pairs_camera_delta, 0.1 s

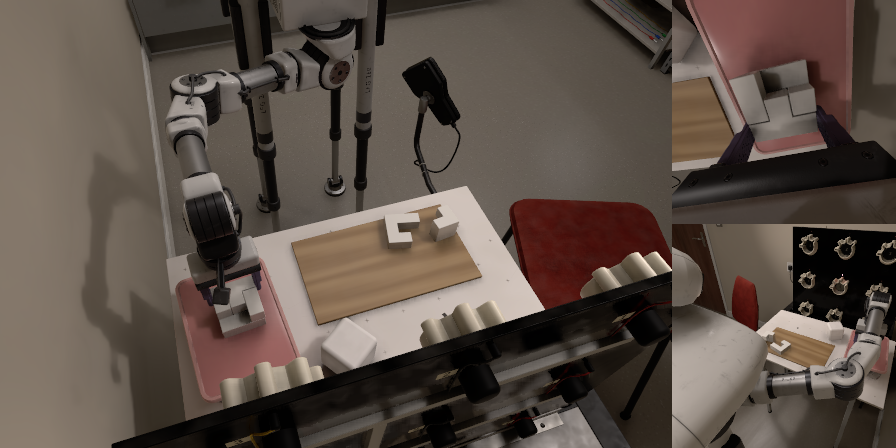R -189 123 890, -1 60 80, -93 30 -24, 78. Base. Camera 902, 1 -60 -80

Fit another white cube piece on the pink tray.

position x=+0 y=+1 z=+2 grip=+15 | base forward=+0 left=+0 turn_left=+0.0
